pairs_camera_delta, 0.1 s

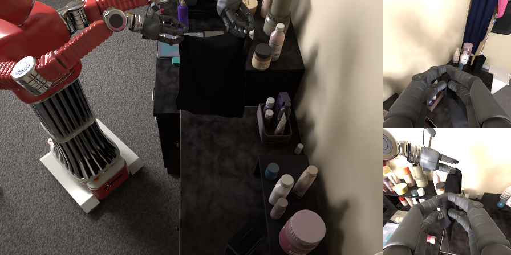R -35 -338 1170, 91 6 41, 19 81 -55, 0, tips 18 -4 147, 18 5 147, -18 9 145, -18 -8 146. L 194 -346 1175, 52 84 -12, -83 47 -31, 0, tips 19 3 148, 18 -6 149, -18 -8 147, -18 9 147. Camera 1300, 0 -56 -83

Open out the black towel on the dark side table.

R: position x=-1 y=-3 z=+0 rotation rx=-0.1 ry=+0.0 rz=+0.1 thumb thumb_x=+0 thumb_y=+26 thumb_z=-16 index index_x=+0 index_y=-37 index_z=-26 middle middle_x=+0 middle_y=-32 middle_z=-20 ring ring_x=+0 ring_y=+33 ring_z=-21 | L: position x=+1 y=-2 z=+0 rotation rx=+0.1 ry=+0.0 rz=-0.1 thumb thumb_x=+0 thumb_y=-27 thumb_z=-17 index index_x=+0 index_y=+40 index_z=-28 middle middle_x=+0 middle_y=+35 middle_z=-23 ring ring_x=+0 ring_y=-37 ring_z=-24
